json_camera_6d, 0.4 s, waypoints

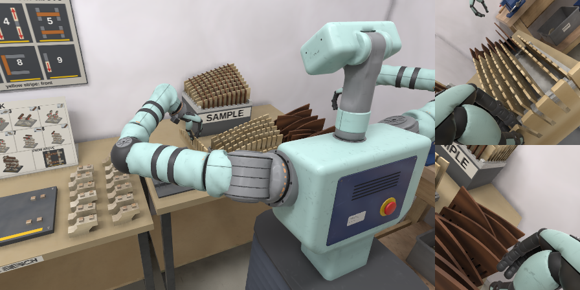R 508 -154 1155, -4 85 52, -40 -49 78, 14, tips 12 26 104, 17 52 105, 3 52 105. L -86 -31 1029, 0 84 54, -86 28 -44, 2, tips 13 -31 105, 18 -45 106, 3 -45 106. Base. Camera 658, 4 -85 -52
{"right": {"position": [0.508, -0.154, 1.155], "rotation": [-0.917, 0.176, -0.359, -0.398, -0.490, 0.776], "gripper": 0.014, "thumb": [0.012, 0.026, 0.104], "index": [0.017, 0.052, 0.105], "middle": [0.003, 0.052, 0.105]}, "left": {"position": [-0.086, -0.031, 1.029], "rotation": [0.518, 0.461, -0.720, -0.855, 0.277, -0.438], "gripper": 0.002, "thumb": [0.013, -0.031, 0.105], "index": [0.018, -0.045, 0.106], "middle": [0.003, -0.045, 0.106]}, "base": [0.000, 0.000, 0.000]}

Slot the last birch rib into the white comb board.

{"right": {"position": [0.508, -0.154, 1.155], "rotation": [-0.917, 0.176, -0.359, -0.398, -0.490, 0.776], "gripper": 0.014, "thumb": [0.012, 0.026, 0.104], "index": [0.017, 0.052, 0.105], "middle": [0.003, 0.052, 0.105]}, "left": {"position": [-0.005, -0.064, 1.026], "rotation": [0.845, 0.296, -0.446, -0.535, 0.469, -0.703], "gripper": 0.000, "thumb": [0.013, -0.041, 0.102], "index": [0.018, -0.039, 0.104], "middle": [0.004, -0.042, 0.104]}, "base": [0.000, 0.000, 0.000]}
